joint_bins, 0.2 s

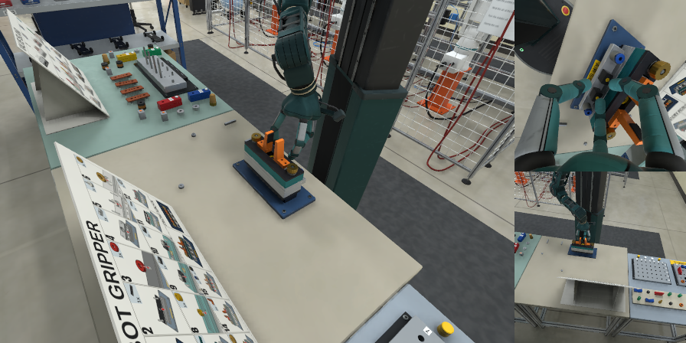R joints -76 -38 124 22 -96 48, 83 103 94, 20 25 -95, 87 41 29, 32, tips 0 -25 153, 21 12 152, -21 12 153. Torso joints 844. Base. Camera 267 658 551, -13 -72 -68, -99 15 4

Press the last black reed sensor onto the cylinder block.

128 128 126 128 130 128 56 128 128 128 128 128 128 128 128 128 128 128 128 128
